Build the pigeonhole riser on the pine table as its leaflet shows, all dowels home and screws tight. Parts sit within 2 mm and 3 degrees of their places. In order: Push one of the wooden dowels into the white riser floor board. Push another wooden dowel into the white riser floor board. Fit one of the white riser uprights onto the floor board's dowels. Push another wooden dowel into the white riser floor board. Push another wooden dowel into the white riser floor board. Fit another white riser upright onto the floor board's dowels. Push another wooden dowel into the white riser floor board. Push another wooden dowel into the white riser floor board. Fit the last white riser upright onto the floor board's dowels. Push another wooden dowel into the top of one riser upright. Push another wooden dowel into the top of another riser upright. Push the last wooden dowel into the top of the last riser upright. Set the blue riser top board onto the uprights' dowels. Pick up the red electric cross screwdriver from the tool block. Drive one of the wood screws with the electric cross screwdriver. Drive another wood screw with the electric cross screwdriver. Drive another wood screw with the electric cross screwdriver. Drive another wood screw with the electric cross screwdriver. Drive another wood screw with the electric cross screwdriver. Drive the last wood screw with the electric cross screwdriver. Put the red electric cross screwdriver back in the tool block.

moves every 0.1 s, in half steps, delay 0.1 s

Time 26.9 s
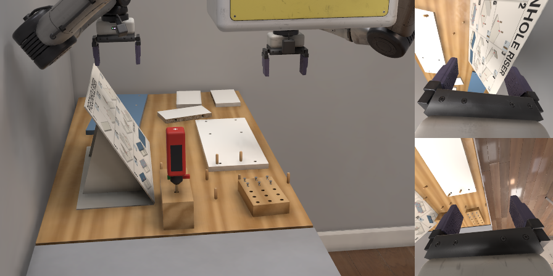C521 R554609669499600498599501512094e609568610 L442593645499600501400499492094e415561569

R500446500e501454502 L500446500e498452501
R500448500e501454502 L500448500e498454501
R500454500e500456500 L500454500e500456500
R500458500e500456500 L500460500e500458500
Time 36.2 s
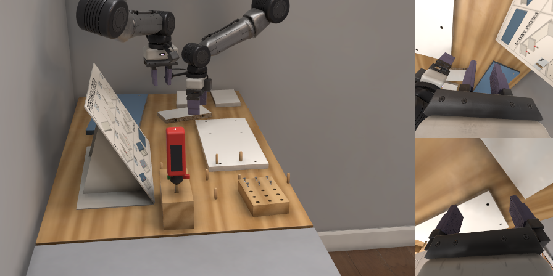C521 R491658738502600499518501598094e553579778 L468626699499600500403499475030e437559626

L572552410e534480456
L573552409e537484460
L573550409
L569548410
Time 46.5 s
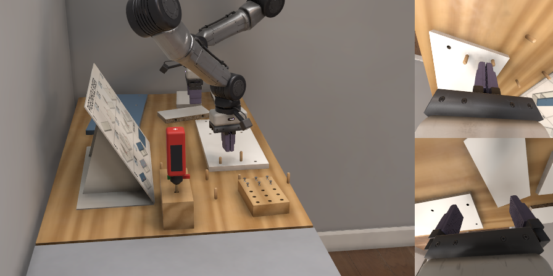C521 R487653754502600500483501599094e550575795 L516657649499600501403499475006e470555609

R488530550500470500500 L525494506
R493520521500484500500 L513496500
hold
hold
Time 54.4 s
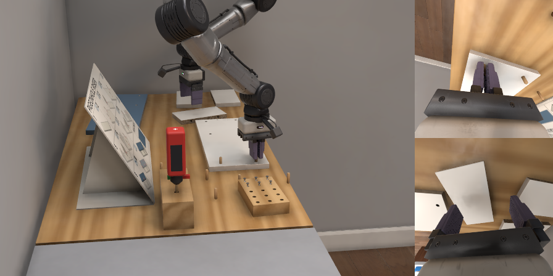C521 R485658766502600500460501591094e546572802 L534664650499600501403500475006e485560616

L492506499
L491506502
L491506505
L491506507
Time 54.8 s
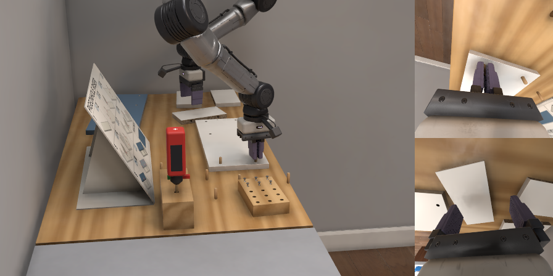C521 R485658766502600500460501591094e546572802 L534664650500600501403500475006e484560616

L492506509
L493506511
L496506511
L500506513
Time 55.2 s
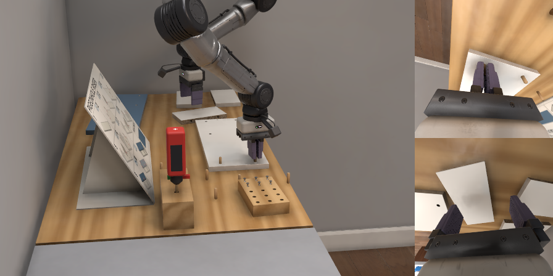C521 R485658766502600500460501591094e546572802 L533664650499600500403499475006e484561617

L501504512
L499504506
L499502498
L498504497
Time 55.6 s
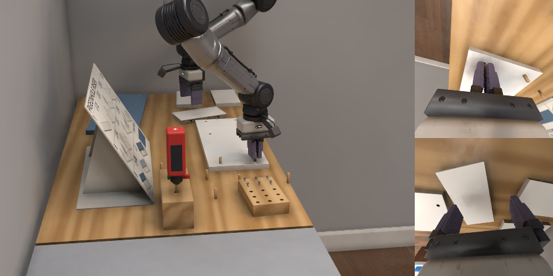C521 R485658766502600500460501591094e546572802 L533665652499600501403499475006e485561617

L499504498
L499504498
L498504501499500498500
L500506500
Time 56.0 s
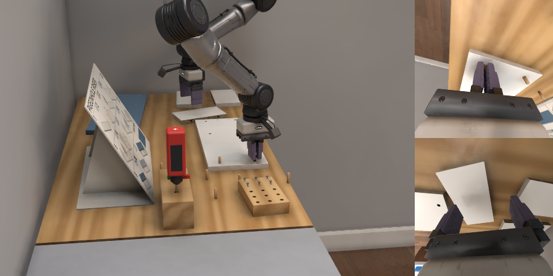C521 R485658766502600500460501591094e546572802 L533665651499600501403499475006e485561617

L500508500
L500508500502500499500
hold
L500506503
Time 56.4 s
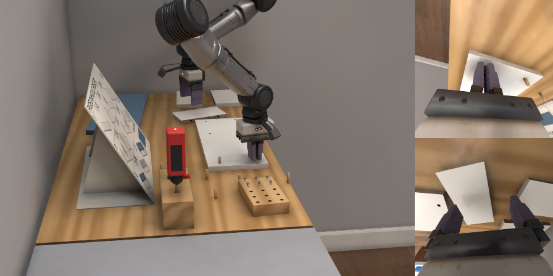C521 R485658766502600500460501591094e546572802 L533666651500600502403500475006e485561618

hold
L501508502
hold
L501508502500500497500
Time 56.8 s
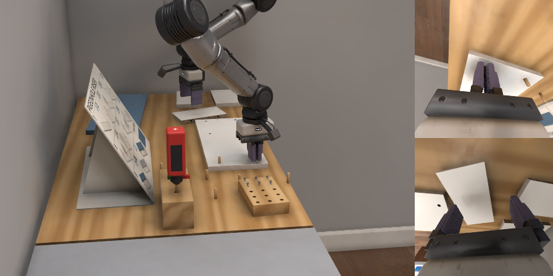C521 R485658766502600500460501591094e546572802 L533666651500600501403500475006e485561618

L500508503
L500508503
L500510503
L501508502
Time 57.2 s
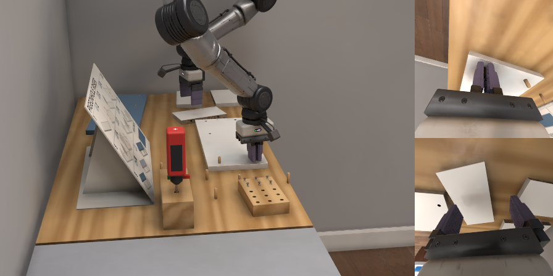C521 R485658766502600500460501591094e546572802 L533667651500600501403501475006e485562618

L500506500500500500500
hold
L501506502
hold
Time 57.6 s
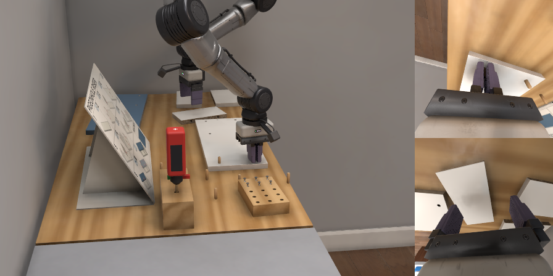C521 R485658766502600500460501591094e546572802 L533667651500600501403500475006e485562618

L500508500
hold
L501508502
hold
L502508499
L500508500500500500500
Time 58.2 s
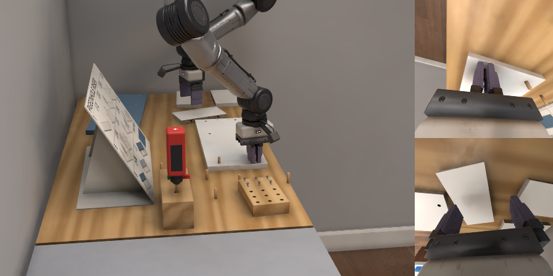C521 R485658766502600500460501591094e546572802 L533668651500600501403500476006e485562619

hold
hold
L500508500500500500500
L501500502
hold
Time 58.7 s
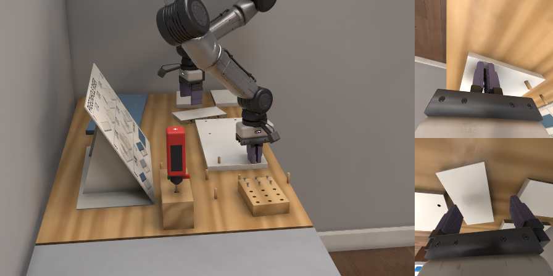C521 R485658766502600500460501591094e546572802 L533668651499600501403500475006e485562619

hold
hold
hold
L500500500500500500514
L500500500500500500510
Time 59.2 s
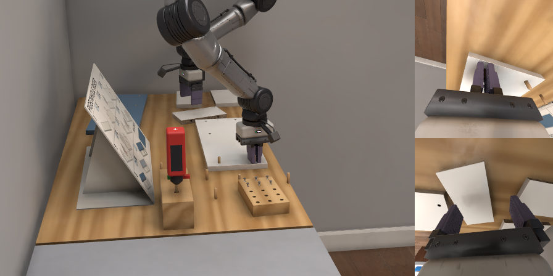C521 R485658766502600500460501591094e546572802 L533668651499600501403499475006e486562619

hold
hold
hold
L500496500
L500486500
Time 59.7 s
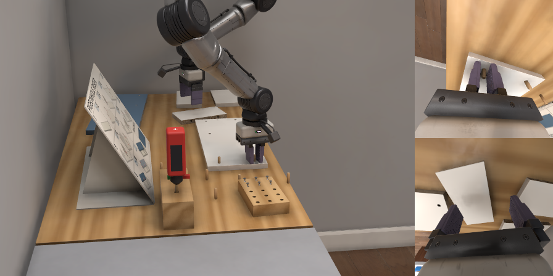C521 R485658766502600500460501591094e546572802 L533668651499600501403499475016e486562619

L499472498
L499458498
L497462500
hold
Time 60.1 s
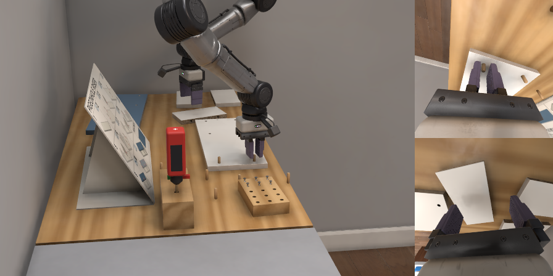C521 R485658766502600500460501591094e546572802 L533662651499600501403499475016e484560615

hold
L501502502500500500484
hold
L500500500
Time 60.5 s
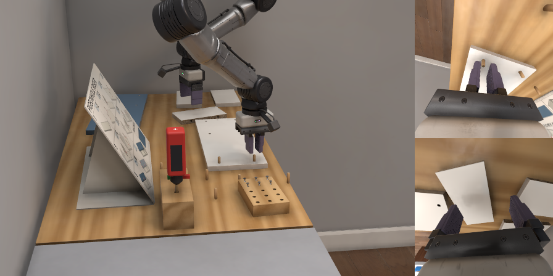C521 R485658766502600500460501591094e546572802 L533660651499600500403499475016e484559614

hold
hold
hold
hold
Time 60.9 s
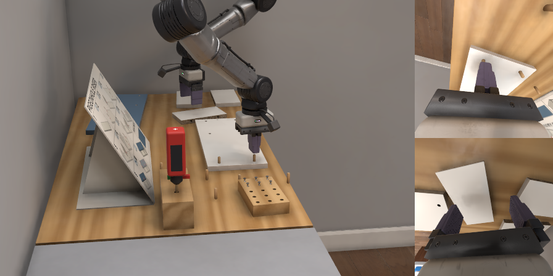C521 R485658766502600500460501591094e546572802 L533660651499600501403499475000e484559614

L500502500
L500508500
L500514500
L498518501
L497518500
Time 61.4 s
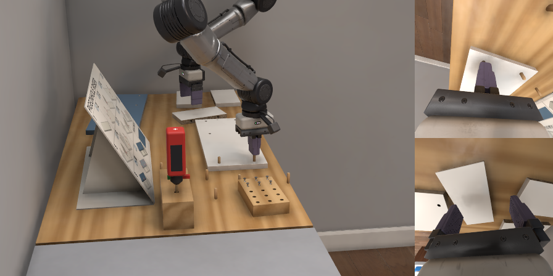C521 R485658766502600500460501591094e546572802 L533662651499600501403500475000e484559615

L497518500
L496518498
L496520498
L497518500
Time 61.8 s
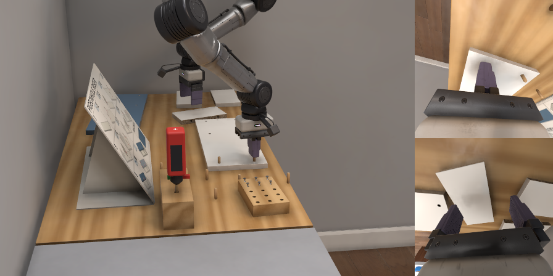C521 R485658766502600500460501591094e546572802 L533663651500600501403500475000e484560616

L500512500
L502508499
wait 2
R503500500
R514500499 L502500499
R529500495 L503490500
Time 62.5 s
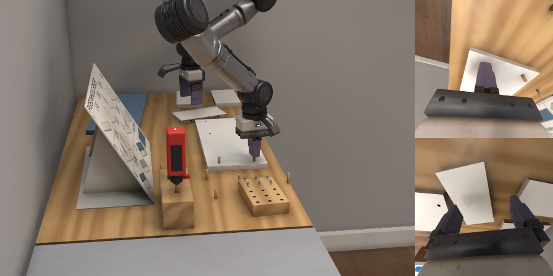C521 R485658766502600500460501591094e546572802 L533663651499600501403499475000e485560616

R547500488 L503480500
R559500484 L502476499e490492490
R553500486500498500500 L500484497
R535498493
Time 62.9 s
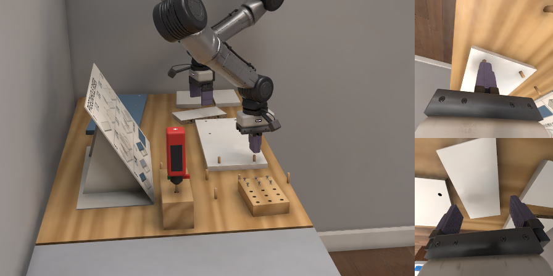C521 R495658763502600500459501591094e553571803 L533659651499600500403499475000e484559614

R516498498
L500500500
hold
hold
hold
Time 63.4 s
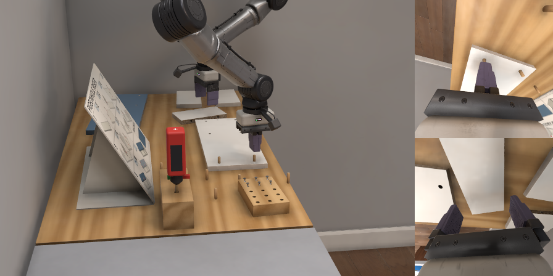C521 R498658763502600500459500591094e557571803 L533659651499600501403499475000e483558614

R493508498496500498500
R485514497489500496500
R472524494481500492500
R467532493477500490500
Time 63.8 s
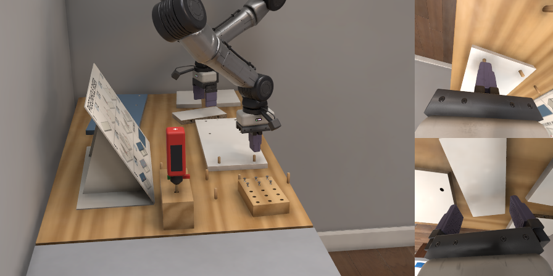C521 R496660762504600495459506591094e555571803 L533659651499600500403499475000e483558614

R471536492484502492500
R483534495492500496500 L500500500
R496526495496500498500
R501516494500500500500
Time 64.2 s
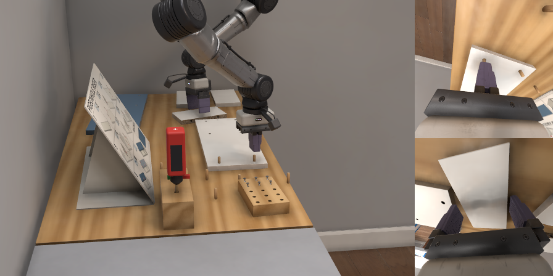C521 R491667761508598485459517590094e547573800 L533659651499600500403499475000e483558614

R505510493505500503500
R503508495512500506500
R503508498516500508500
R500508497516500508500
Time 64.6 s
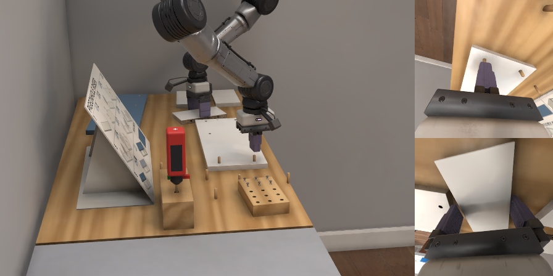C521 R492669760506599490459511591094e547574797 L533659651499600501403500475000e483558614

R502510499515500506500
R502512499511500504500
R502510499
R502510499
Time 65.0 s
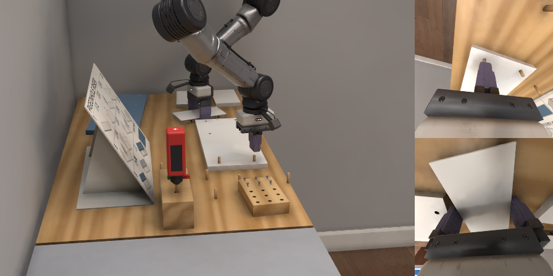C521 R492671760502600500459501591094e547575794 L533659651499600501403499475000e483558614

R500506500500500500500
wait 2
R500500500500500500460
R500500500500500500460
R500500500500500500460
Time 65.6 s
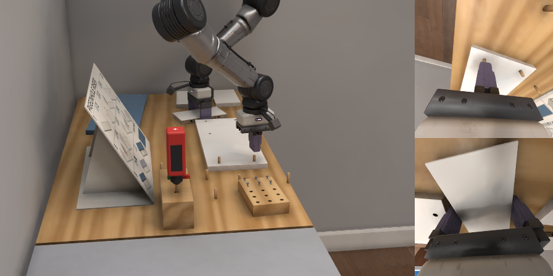C521 R492672760502600500459501591094e547575793 L533659651499600501403499475000e483558614

hold
R500500500500500500490
R500500500500500500490
R500500500500500500490
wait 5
R499488498 L492490509500504497540
R501474494502498503500 L480478523501508494540
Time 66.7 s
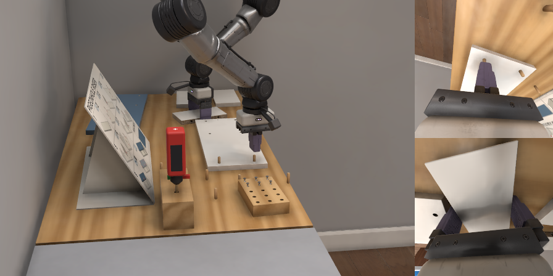C521 R492672760502600500459501591093e547575793 L533659651499600501403499475000e483558614

R501454479511492511500 L462458543500516490540
R507442461521484519500e528500503 L450440560499524486540
R513438442528476529500 L441428570499528483534
R513438433534472534500 L437426575499528480500e413508515
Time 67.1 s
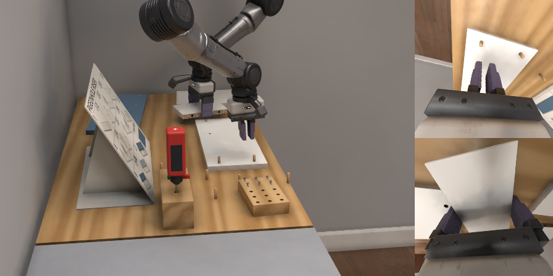C521 R493663755494600508454491588093e551575795 L527651659506600500401506486017e474558613

R517436425537470537500 L437426575499528480500e413510525
R515434422538468539500 L437428575498530481500
R516434424538468539500 L437428575498530481500
R518434422537470537500 L437428578499528480500
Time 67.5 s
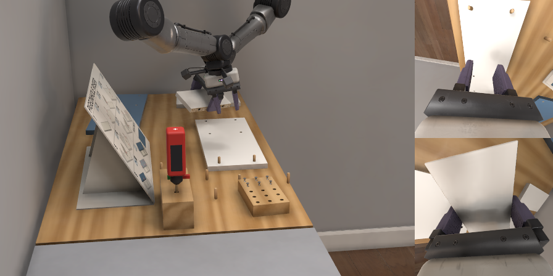C521 R495650741466590528443456570093e557577788 L514635674519598496402520506042e456560617

R513432423537470537500e498510453 L434426578499528480500
R512432422538468539500 L437424578498528481500
R514436425537470537500 L440424578498528481500
R519442427533472532500 L445430572498526481500
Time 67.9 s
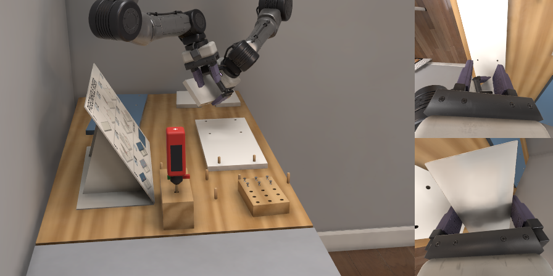C521 R498635724436567539447426540093e558579778 L501619690531594490409533526042e443562627

R512454444525480526500 L455448553499520486500
R506470465516486518500 L470466534498514491500
R505486483 L487484516
R501494494502498503500
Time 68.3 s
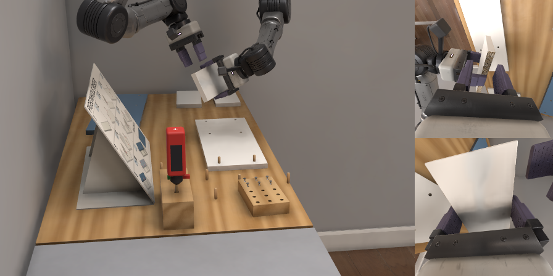C521 R501625712420545539458411517093e557580770 L491608701539591484418542538042e434564638

hold
hold
hold
L503508500
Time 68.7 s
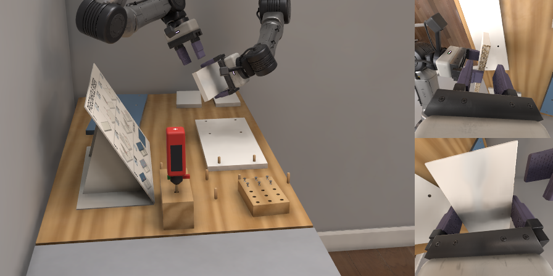C521 R501624712419544539459410516093e557580770 L491607702539590483418543539042e433564639

L508516497
L516532495
L522546493
L528554490
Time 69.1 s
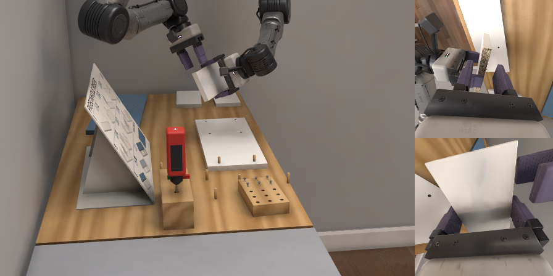C521 R501625712419544539459410516093e557580770 L493612701539590483418543539042e435565639

L528552490501500502500
L521540491
L512524493
R500500500 L503512498
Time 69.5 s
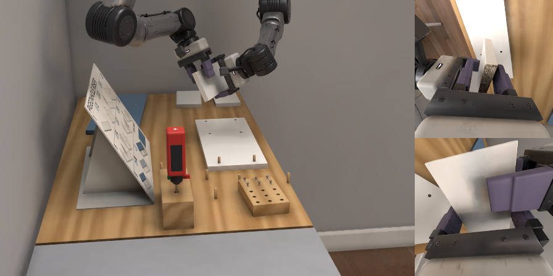C521 R501625712419544539459410516093e557580770 L498621699539591483418542539042e439567638

hold
hold
L500498500500500500460
L500498500500500500460
L500500500500500500460
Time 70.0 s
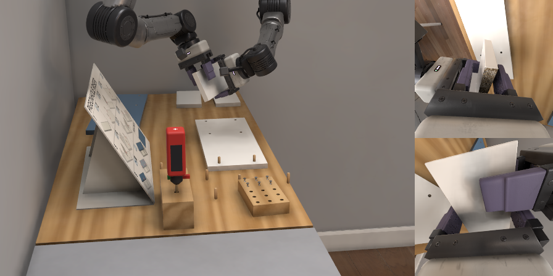C521 R501625712419544539459410516093e557580770 L498622699539591484418542539042e440567638

hold
hold
L500500500500500500468
hold
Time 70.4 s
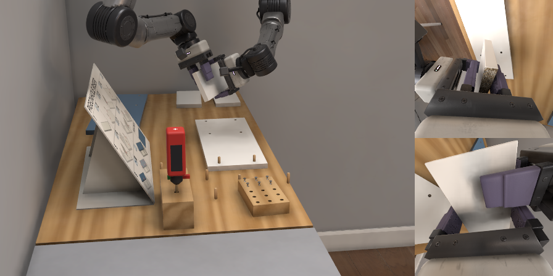C521 R501625712419544539459410516093e557580770 L498622699539591484418542539023e440567638

hold
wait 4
R498500501499500498514
hold
hold
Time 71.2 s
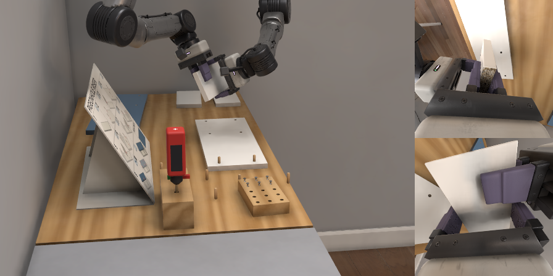C521 R501625711419544538459410516093e557580770 L498622699539591483418542539016e440567638

hold
R502500499
R509496495
R523488490500500500460e506500495
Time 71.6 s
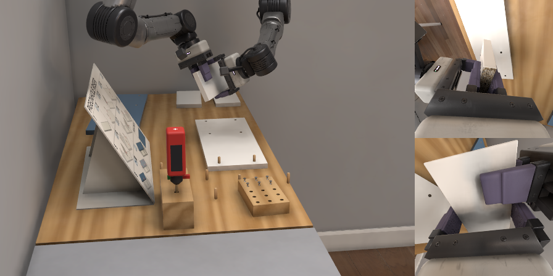C521 R501625712419544538459410516094e557580770 L498622699539591484418542539016e440567638

R539480482500500497460e521498491 L499500498
R550482463495502491460e549496472 L502510480505512503500
R557492440485504481500e557494450 L511526446512530509500
R554504417476508470500e545492434 L517536415517546512500
